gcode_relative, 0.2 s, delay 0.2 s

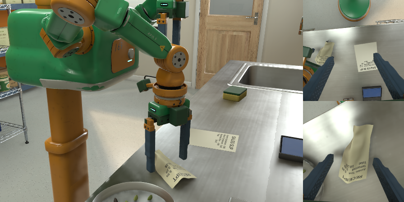R 334 -182 31, -1 2 -100, 51 86 1, 80. L 277 -37 225, 0 0 -100, 0 100 0, 80. Camera 542 -748 374, -38 87 -33, 91 40 1

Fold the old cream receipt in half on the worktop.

T1 G91 G1 X7.5 Y-3.6 Z-7.1 A0.1 B0.0 C-0.7 S80.0
